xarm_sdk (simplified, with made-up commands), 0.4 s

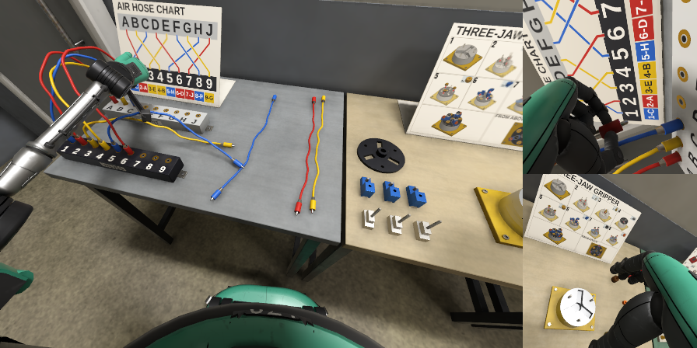R 297 -500 422, 1 0 -100, 86 -51 1, 96, tips 15 -12 123, 21 106 124, 4 106 125, -13 107 122, -28 104 102. L 689 476 134, 41 79 -46, -89 46 0, 1, tips 18 -35 106, 18 -58 108, 7 -45 63, -10 -43 56, -22 -42 51. Base. Head 5 48. Camera 128 7 473, 57 6 -82, 8 -100 -1
right.set_servo_cartesian([297.0, -500.1, 422.3, 179.6, -0.2, 59.5])
right.set_gripper_position(850)
right.move_thumb(15.0, -12.1, 123.1)
right.move_index(21.1, 105.7, 124.2)
right.move_middle(4.0, 106.3, 125.3)
right.move_ring(-12.5, 106.7, 121.6)
right.move_little(-28.1, 104.4, 102.2)
left.set_servo_cartesian([688.9, 475.6, 134.2, -179.5, 62.6, -116.8])
left.set_gripper_position(13)
left.move_thumb(17.8, -34.8, 105.8)
left.move_index(18.3, -57.6, 108.1)
left.move_middle(6.5, -44.9, 62.6)
left.move_ring(-9.9, -43.4, 55.7)
left.move_little(-21.9, -41.9, 51.1)
base.move(0.0, 0.0, 0.0)
head.move(4.8, 48.2)

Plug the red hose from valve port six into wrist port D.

right.set_servo_cartesian([296.4, -500.6, 422.2, 179.6, -0.2, 59.5])
left.set_servo_cartesian([689.7, 474.5, 126.5, -178.2, 63.9, -115.6])
left.set_gripper_position(0)
left.move_thumb(20.3, -55.9, 91.9)
left.move_index(23.4, -36.8, 92.5)
left.move_ring(-10.0, -43.7, 55.5)
left.move_little(-21.5, -42.0, 51.3)
base.move(-0.1, 0.0, 0.0)
head.move(4.8, 48.1)
